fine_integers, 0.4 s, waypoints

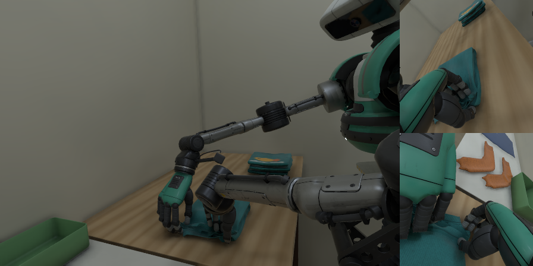R 532 152 817, -3 -14 -99, 25 96 -14, 21, tips 15 32 123, 21 67 125, 4 68 125, -13 66 122, -27 68 110. L 407 164 817, 4 -16 -99, -23 96 -17, 23, tips 15 -29 123, 20 -66 125, 4 -68 125, -13 -65 122, -28 -67 110. Base. Camera 258 718 1160, 35 -93 -15, -94 -34 -6
53246,15212,81703,-3908,-30986,2169,2113,1542,3151,12299,2080,6714,12481,387,6814,12531,-1295,6589,12192,-2741,6770,10950,40707,16420,81734,-3691,30861,-2628,2321,1534,-2868,12333,2042,-6605,12483,408,-6772,12507,-1274,-6477,12178,-2800,-6745,10963,0,0,0

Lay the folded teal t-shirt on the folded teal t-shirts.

53264,14895,81225,-3898,-30890,2761,261,1668,4852,11774,2075,5680,12221,421,6150,12338,-1295,6264,12192,-2757,6384,10953,40728,16375,81287,-3718,30842,-3196,226,1692,-4795,11786,2052,-5619,12276,411,-6146,12367,-1274,-6263,12178,-2700,-6423,10963,-2,-7,-1
